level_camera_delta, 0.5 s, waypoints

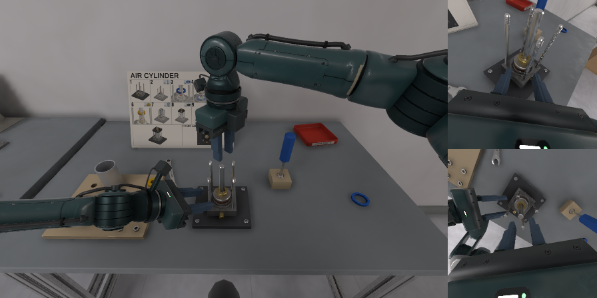R -1 284 355, 0 100 0, 65 0 76, 28. L -54 414 319, 71 50 49, 57 1 -82, 43. Base. Head 0 38. Camera 496, 0 62 79, 100 0 0

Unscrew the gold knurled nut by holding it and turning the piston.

R497514499500499500500 L502500502500500500500 B500500500 E501499
